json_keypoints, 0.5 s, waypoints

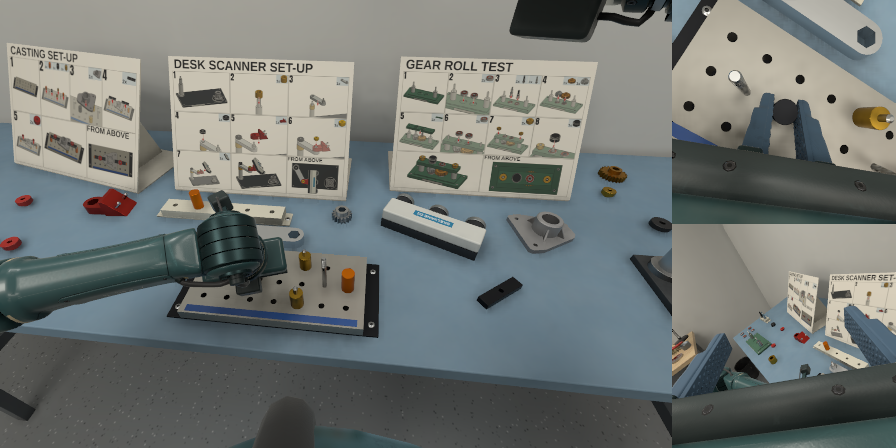R 370 -86 473, 71 70 -7, 68 -70 -22, 110. L 485 84 47, 53 5 -84, 10 -99 1, 20. Base. Camera 112 -10 481, 73 -9 -67, -12 -99 0
{"right": {"points": [285.1, -170.5, 481.6, 326.0, -40.5, 487.8, 413.9, -131.7, 458.6]}, "left": {"points": [420.7, 77.8, 148.2, 486.9, 63.5, 47.1, 482.7, 103.7, 46.7]}, "base": [0.0, 0.0, 0.000]}

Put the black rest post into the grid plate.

{"right": {"points": [285.2, -170.5, 481.6, 326.1, -40.5, 487.8, 414.0, -131.7, 458.6]}, "left": {"points": [420.7, 77.8, 144.5, 485.8, 73.6, 43.3, 483.7, 93.5, 43.1]}, "base": [-0.1, 0.0, 0.000]}
